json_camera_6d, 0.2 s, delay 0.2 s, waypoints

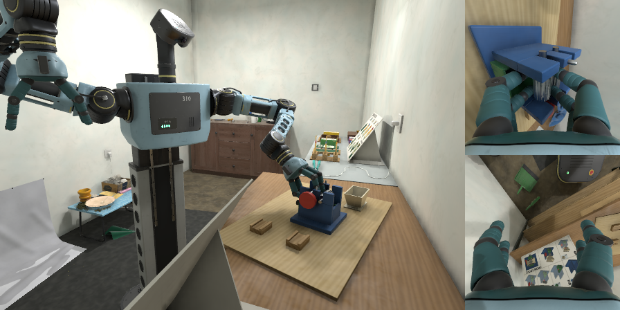R -381 -73 554, 0 97 24, 79 -15 60, 112, tips 19 -66 131, 19 66 131, -19 66 131, -19 -66 131. L 265 123 846, 57 74 -36, 49 -65 -58, 22, tips 18 19 130, 19 -20 131, -19 -20 130, -19 19 130. Base. Camera 416, 0 -97 -24
{"right": {"position": [-0.381, -0.073, 0.554], "rotation": [-0.614, -0.188, 0.767, 0.790, -0.148, 0.596], "gripper": 0.112, "thumb": [0.019, -0.066, 0.131], "index": [0.019, 0.066, 0.131], "middle": [-0.019, 0.066, 0.131], "ring": [-0.019, -0.066, 0.131]}, "left": {"position": [0.265, 0.123, 0.846], "rotation": [0.663, -0.157, 0.732, 0.487, -0.652, -0.581], "gripper": 0.022, "thumb": [0.018, 0.019, 0.130], "index": [0.019, -0.020, 0.131], "middle": [-0.019, -0.020, 0.130], "ring": [-0.019, 0.019, 0.130]}, "base": [0.000, 0.000, 0.000]}

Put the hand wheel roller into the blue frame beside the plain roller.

{"right": {"position": [-0.380, -0.073, 0.554], "rotation": [-0.613, -0.187, 0.768, 0.790, -0.148, 0.594], "gripper": 0.112, "thumb": [0.019, -0.066, 0.131], "index": [0.019, 0.066, 0.131], "middle": [-0.019, 0.066, 0.131], "ring": [-0.019, -0.066, 0.131]}, "left": {"position": [0.265, 0.124, 0.846], "rotation": [0.664, -0.154, 0.732, 0.490, -0.650, -0.581], "gripper": 0.032, "thumb": [0.018, 0.023, 0.130], "index": [0.019, -0.025, 0.131], "middle": [-0.019, -0.025, 0.130], "ring": [-0.019, 0.023, 0.131]}, "base": [0.001, 0.000, 0.000]}
